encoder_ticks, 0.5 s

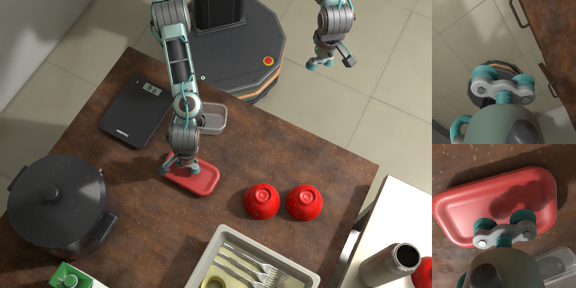R joints 102 6 3 28 18 -72 22, 751 -343 764, 2 -3 -100, -70 -71 0, 0. L joints 139 -10 17 68 11 -70 9, 630 79 944, 0 0 -100, 0 -100 0, 40. Torso joints 471. Camera 1239 -387 2043, -38 10 -92, 28 96 -1
3211,2121,2079,2364,2253,1227,2295,0,3632,1935,2240,2819,2174,1248,2148,40,471

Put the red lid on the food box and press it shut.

3172,2122,2083,2336,2241,1238,2305,0,3630,1934,2240,2815,2174,1246,2148,40,471
